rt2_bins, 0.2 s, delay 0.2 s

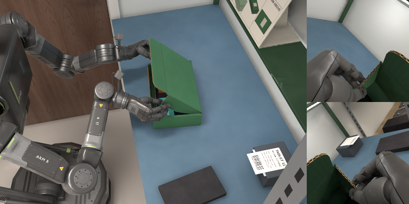R 581 -62 129, 87 34 -36, 36 -93 0, 1, tips 16 38 124, 20 55 127, 4 53 125, -12 51 121, -28 49 109. L 583 198 128, 86 -35 -36, -38 -93 0, 1, tips 15 -37 124, 22 -55 127, 4 -52 126, -12 -51 121, -28 -49 109. Base. Camera 524 -766 1036, 1 62 -78, 100 -7 -4

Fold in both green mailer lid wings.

0 125 127 130 123 138 153 249 128 127 128 128 129 128 128 129 128 128 129 128 128 129 128 128 128 128 128 128 128 255 128 128 128 128 128 128 128 128 128 128 128 128 128 128 128 128 128 128
